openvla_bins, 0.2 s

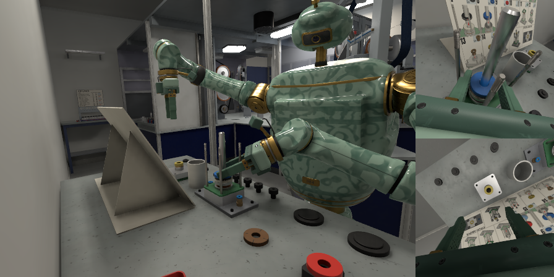R -129 -82 776, 5 99 16, 32 14 -94, 74. L 42 86 584, -87 43 26, 20 -18 96, 47. Base. Camera 1125, -5 -98 -18

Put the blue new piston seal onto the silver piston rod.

128 128 128 128 128 128 172 127 128 128 129 128 127 133 128 128 128
